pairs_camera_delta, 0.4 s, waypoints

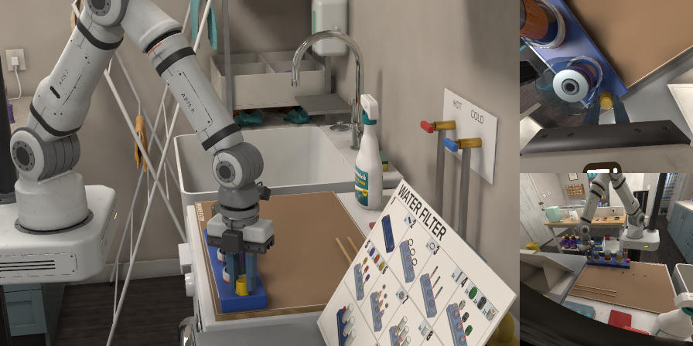R -32 198 1399, 3 95 33, 92 10 -37, 23. Base. Camera 708, -3 -94 -33

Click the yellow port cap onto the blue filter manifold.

position x=+0 y=+0 z=+0 rotation rx=+0.1 ry=+0.0 rz=+0.1 grip=+15 | base forward=+0 left=+0 turn_left=+0.0
